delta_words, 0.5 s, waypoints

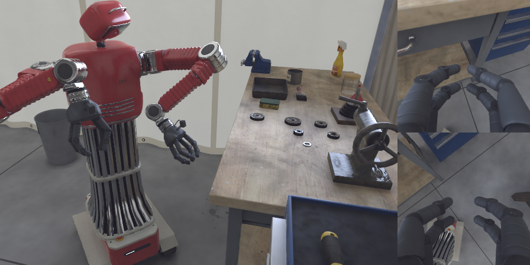R -310 469 813, 23 94 -26, -76 0 -65, 35, tips 18 -25 147, 18 25 147, -18 25 146, -18 -25 147. L -21 650 1063, 63 64 -43, -56 0 -83, 10, tips 18 13 146, 18 -13 147, -18 -12 147, -18 13 146. Camera 744, 0 45 89, 100 -1 0

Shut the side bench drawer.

done
